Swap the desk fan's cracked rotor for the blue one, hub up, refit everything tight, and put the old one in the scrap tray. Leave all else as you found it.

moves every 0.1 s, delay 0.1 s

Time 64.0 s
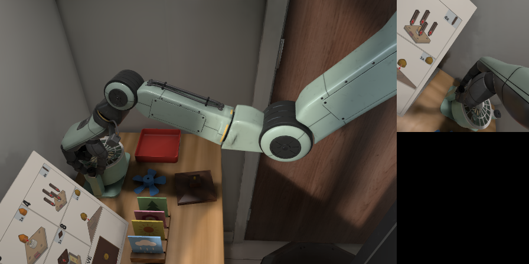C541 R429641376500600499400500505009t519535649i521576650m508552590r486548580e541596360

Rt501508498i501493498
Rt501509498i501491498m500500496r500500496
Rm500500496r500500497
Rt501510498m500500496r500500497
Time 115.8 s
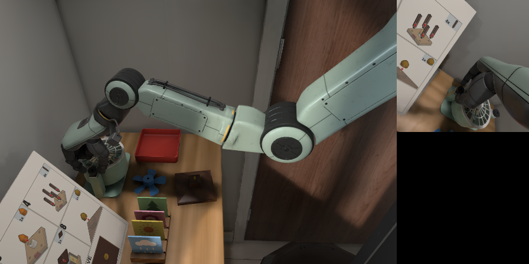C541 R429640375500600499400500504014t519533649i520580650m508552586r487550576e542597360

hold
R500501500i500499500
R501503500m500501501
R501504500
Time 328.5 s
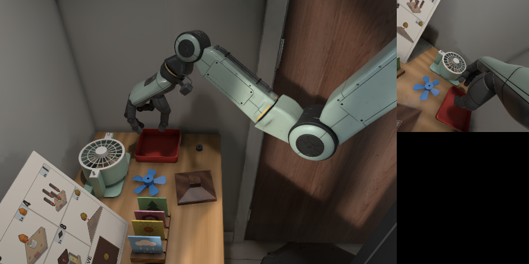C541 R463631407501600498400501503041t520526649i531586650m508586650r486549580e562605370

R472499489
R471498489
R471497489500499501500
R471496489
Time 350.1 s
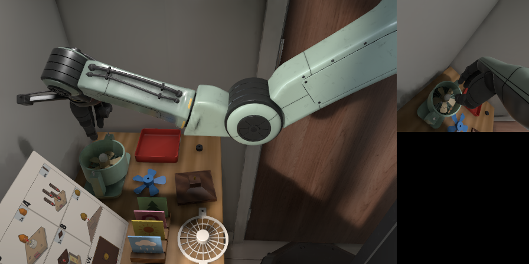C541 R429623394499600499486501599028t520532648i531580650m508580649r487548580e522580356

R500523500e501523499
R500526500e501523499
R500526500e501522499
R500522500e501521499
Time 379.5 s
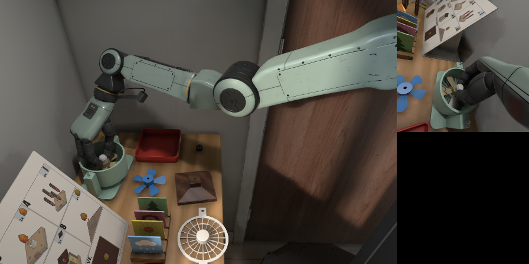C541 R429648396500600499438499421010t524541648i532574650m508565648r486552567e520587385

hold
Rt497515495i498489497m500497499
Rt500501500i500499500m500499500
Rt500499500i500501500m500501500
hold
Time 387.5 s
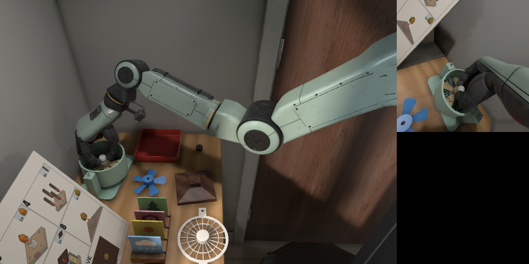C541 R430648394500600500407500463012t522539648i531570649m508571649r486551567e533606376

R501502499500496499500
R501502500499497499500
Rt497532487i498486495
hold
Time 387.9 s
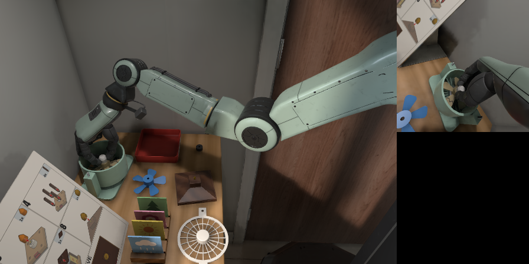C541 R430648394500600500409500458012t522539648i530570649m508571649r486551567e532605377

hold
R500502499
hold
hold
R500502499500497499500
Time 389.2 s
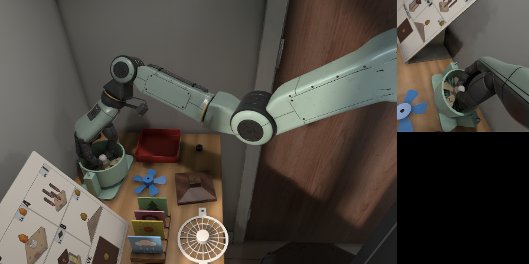C541 R430648394500600500415500448012t518539648i531570649m508572650r486551567e530602378

hold
hold
R500500500500500500500t502532487i497488496
hold
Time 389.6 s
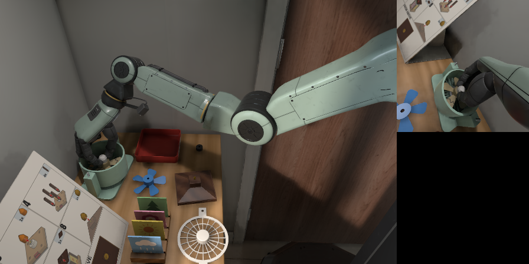C541 R430648394500600500415500447012t517539648i531569649m508572650r486551567e530602378

hold
hold
R500500500500500500500t504532487i497488495m498482490
hold
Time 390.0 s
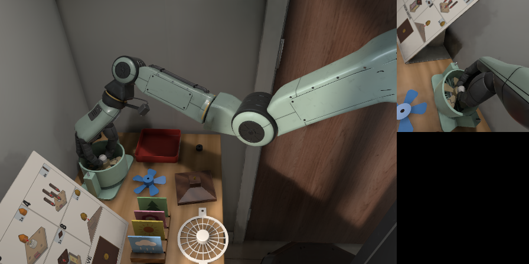C541 R430648394499600500415499447012t517540648i531569649m509572650r486551567e531602378

hold
hold
Rt503523492i498492497m500487494
Rt501507498i499498499m500496498
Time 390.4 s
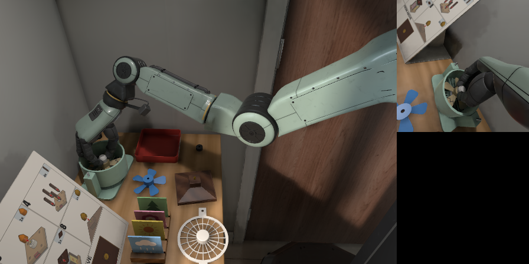C541 R430648394498600499415498447011t517540648i531569649m506572650r486551567e531603378

Rt500499500i500501500m500501500
hold
Rt500499500m500502500
Ri500501500
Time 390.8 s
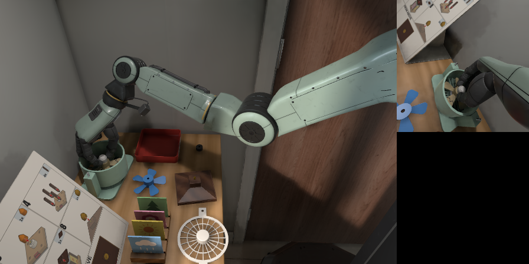C541 R430648394499600499415499447015t517538648i531571649m506572650r486551567e531603378

Rt500498500i500503500m500504500
Rt501496500i500507500m501505500r500498504
Rt502495500i499508500r500497507
Rt502498500i499505500m501502500r500497508
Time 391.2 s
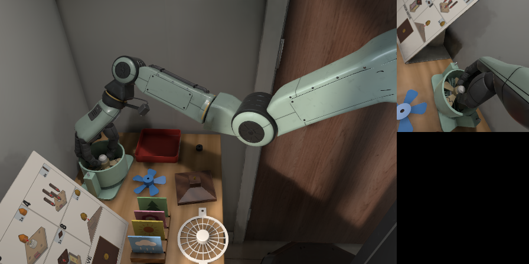C541 R430648394499600500415499447023t517534648i531576649m507577650r487550569e531602378

Rm501501500r500499507
Rr500500505
Rr500500504
Rr500500502
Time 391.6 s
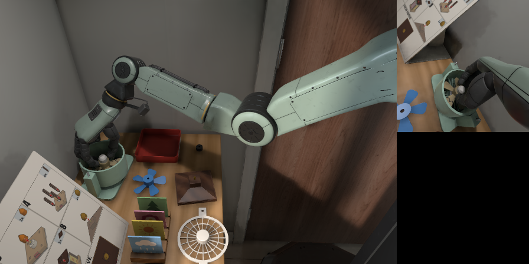C541 R430648394499600500415499447027t519533648i530579649m508579650r487548578e531602378

hold
R500499500
R500496501500500499500
R500492501500500497500
R499488501
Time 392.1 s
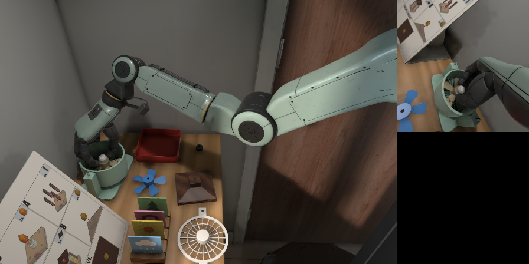C541 R430647394500600500415499447027t519533648i530579649m508579650r487548579e530602378

R498485500500500499500
R500484500500500499500
R500485500500500499500
R500487500
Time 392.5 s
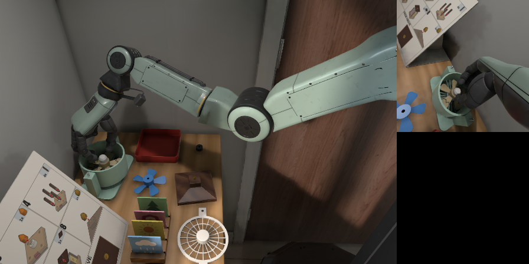C541 R430641395502600500415502447027t519533648i530579649m508579650r487548579e528600379

R499490500
R500495500
hold
R500500500
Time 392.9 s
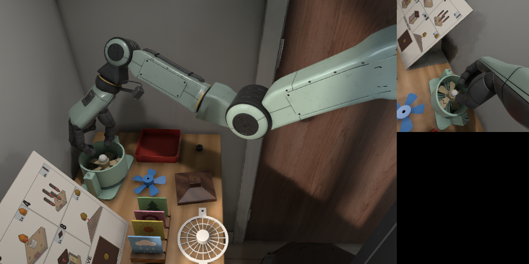C541 R430637395503600500415502447027t519533648i530579649m508579650r487548579e527598380

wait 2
Rt501500501
Rt501498501i500502501m500499499
Rt500488503i498515504m499489493
Rt500472502i496530503m498478472
Rt500462499i493537498m499477454
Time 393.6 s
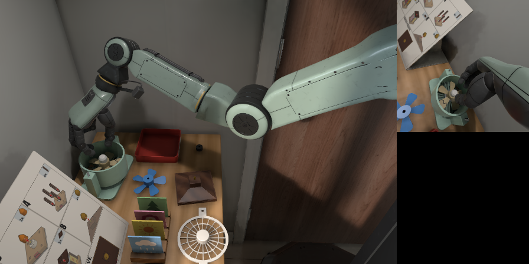C541 R430637395503600500415502447031t519530650i530584651m508575647r487548579e527598380

Rt501467497i494528496m498487457
Ri495517496m501497472
Ri495506498m502498490
Rt500497499m501500494
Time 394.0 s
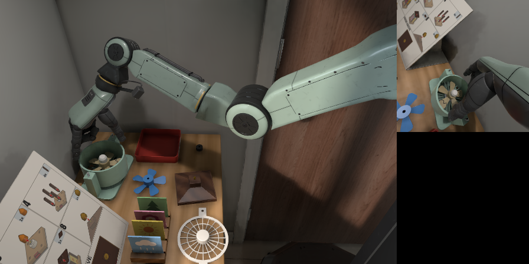C541 R430637395503600500415502447079t520490648i523624649m506553596r487548579e527598380

Rt500502501i498500500m501500496
R500500500500501500500t500508501i500496501
R501500500500502500500t500511501i500493501
R501501500500503500500t500511500i500491501
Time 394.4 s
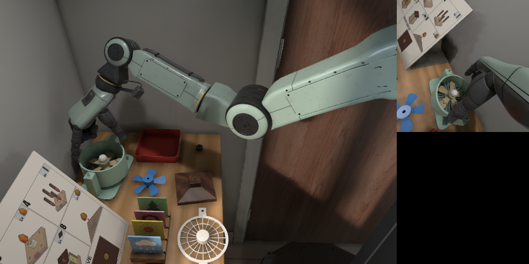C541 R430637395503600499415502448079t520490648i520623649m508553590r487548579e527598380

R500500500500503500500i500491500
R500500499500504499500t500506500i500490500
R500500499500505500500i500490500
R500500500500505500500t499502498i499490500
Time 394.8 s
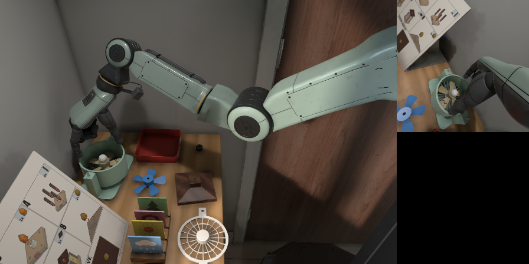C541 R430637395503600499412503453059t520503651i520610650m508553589r487548579e528600379

R500500500500505500500t499504500i499490500
R500500499500506500500t500508500i500489500
R501500499500506500500t500510500i500489500
R501500500501506500500t500511500i500489500
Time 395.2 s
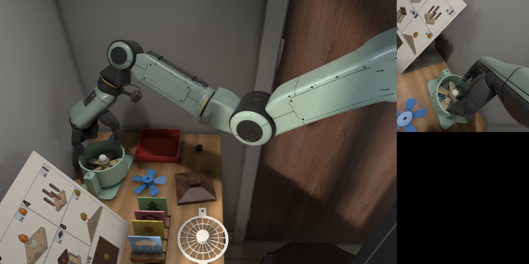C541 R430637394503600499408502460048t519507649i519597650m508553589r487548579e529602377

R500500500501507500500t500511500i500489500
R500501499500507500500t500511500i500495500
R500501500500506500500t500510500i500495500
R500501501500506500500t500505500i500499500
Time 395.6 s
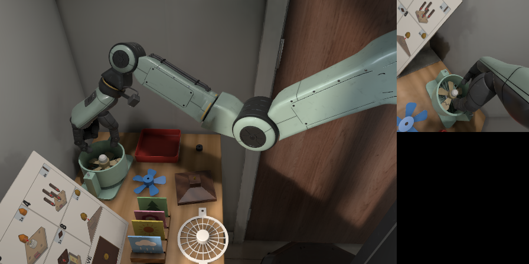C541 R430637394503600499405503470028t519521649i520585650m508553589r487548579e531604376

R500500500500507500500t501506499i502489498m500500499r500500499
R500500499500507500500t501500500i500498500m500500501r500500501
R500501499501506500500t500503500m500500501r500500501
R499501499500506500500t500507499i500495499m500500499r500501500
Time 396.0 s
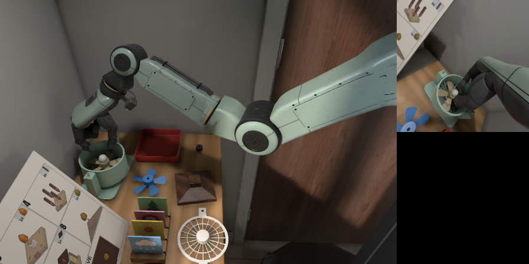C541 R430638394503600499402503480018t520528648i521578649m508552589r487548579e532606374

R499500500500506500500t501519496i503482495m500500496r500500497
R500500500500505500500t500501500i500502500m499500500r500501500
R500501500501505500500m500500502r500500501
R500501500501505500500t499491502
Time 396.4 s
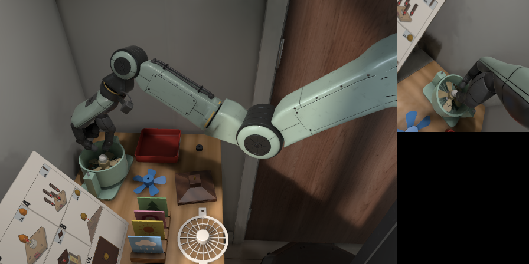C541 R430638394503600498401503488002t520540646i522569647m508552587r487548578e533607373

R501500500500504500500
R501499500500504501500
R500500500500503502500
hold
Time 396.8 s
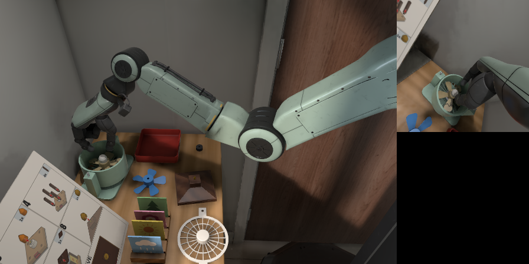C541 R430638394502600499400502496016t519531648i520581650m508553590r487549580e534608371

R500500501500501500500
hold
R500500500
hold
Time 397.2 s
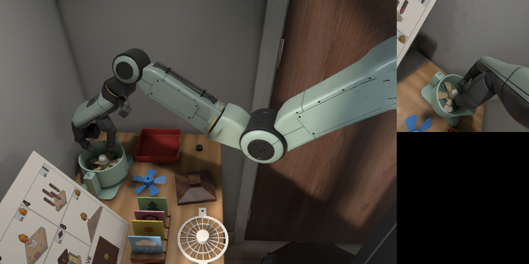C541 R430638394501600499400501497016t519531648i520581650m508553590r487549580e535609371

hold
Rt500501500i499501500
R500503500500499501500t500502500
R501507500500497501500t500506499i500496499m500500499r500500499
R501511501500496502500t500501500i500500501m499500500r500499500
R501513500499495502500t500502500i500498500r500499500
R501514500499495502500t500497501i500501501r500500501
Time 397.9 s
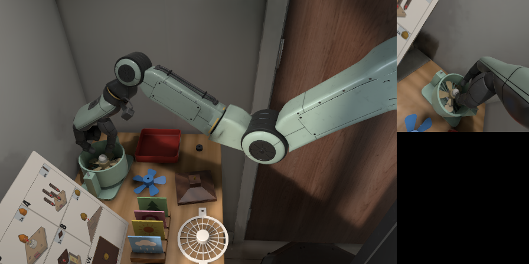C541 R430641394499600499400499494012t519535648i520579650m508552589r487548579e536610371

R500513501500495502500
R500511500500496502500
R500509500500497502500
hold
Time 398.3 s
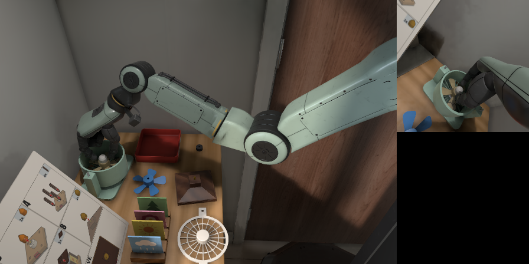C541 R430647394497600498401497486015t519532649i520581651m507552589r487548580e538611372

R500501500
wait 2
R500500499t500505500i500495500
Rt500506500i500493500
Rt500506500i500493500
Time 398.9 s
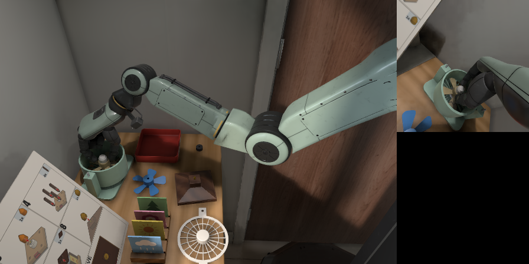C541 R430648394496600498401496485014t519533649i521580651m507552589r487548580e538611372

Rt500501500i501493500
R499500499t500502499i500497499
Rt501512497i502488496m501500498r500500498
R500500500t502522493i503481492m501500496r500500496
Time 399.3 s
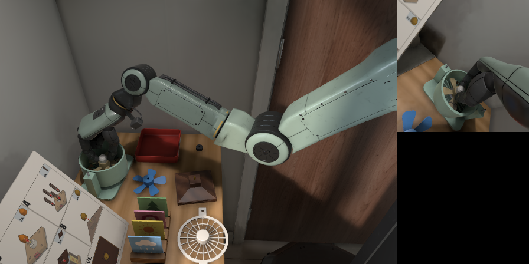C541 R430648394496600498401495485008t519535649i521574651m507552590r487548580e538611372

Rt503528490i504475490
Rm500500496r500500496
Rm500500496r500500497
Rt504525491m500500496r500500497
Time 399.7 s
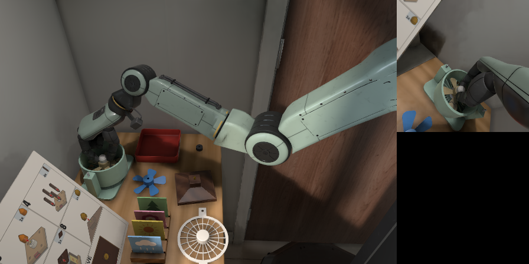C541 R430648394496600498401496485005t519538648i521572650m508553585r487548576e538611372

Rm500500496r500501497
hold
Rm500500496r500501497
hold
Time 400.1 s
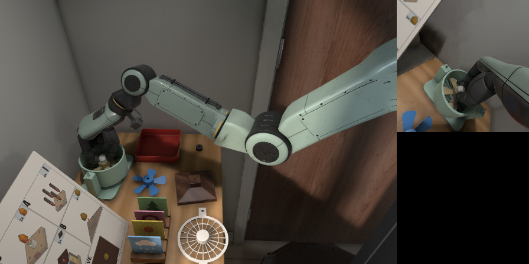C541 R430648394496600498401496485005t519538648i521572650m508553580r487549572e538611372

Rm500500497r500501497
Rm500501498
R500498500
R500497500r500501499
